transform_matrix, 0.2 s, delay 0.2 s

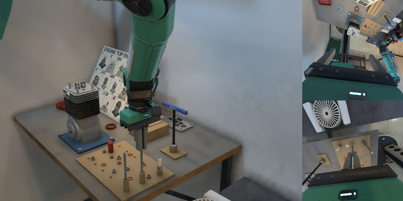R 294 -461 132, 0 0 -100, -97 24 0, 6. L 604 -61 558, -55 -7 -83, -1 -100 9, 110. Base. Camera -347 -987 610, 74 56 -38, 60 -80 -1
right matrix: -0.240 -0.971 0.003 0.294 -0.971 0.240 -0.001 -0.461 0.001 -0.004 -1.000 0.132; gripper: 0.006
left matrix: 0.834 -0.011 -0.552 0.604 -0.058 -0.996 -0.068 -0.061 -0.549 0.089 -0.831 0.558; gripper: 0.110
base: 0.000 0.000 0.000

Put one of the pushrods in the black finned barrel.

right matrix: -0.239 -0.971 0.004 0.298 -0.971 0.239 -0.001 -0.444 0.000 -0.004 -1.000 0.190; gripper: 0.007
left matrix: 0.834 -0.011 -0.552 0.603 -0.058 -0.996 -0.068 -0.061 -0.549 0.089 -0.831 0.559
